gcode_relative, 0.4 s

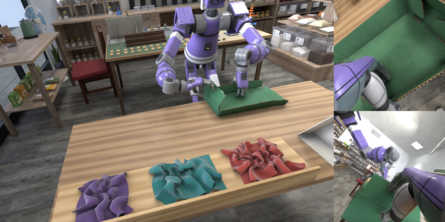R 561 -178 90, 2 69 -72, 2 72 69, 51, tips 15 14 125, 21 79 125, 4 80 125, -12 81 122. L 504 20 34, -52 -4 -85, -85 -6 53, 60, tips 15 -7 125, 21 -81 126, 4 -83 125, -13 -80 122. Base. Camera 1518 -514 658, -82 9 -57, 16 98 -7

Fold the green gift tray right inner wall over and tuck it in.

T1 G91 G1 X-0.9 Y22.6 Z-11.9 A-5.7 B0.1 C0.1 S51.4
T1 M100 (index) 0.0 1.0 0.0
T2 G91 G1 X0.0 Y0.0 Z0.0 A0.0 B0.0 C0.0 S61.4
T2 M100 (thumb) -0.1 1.0 0.0
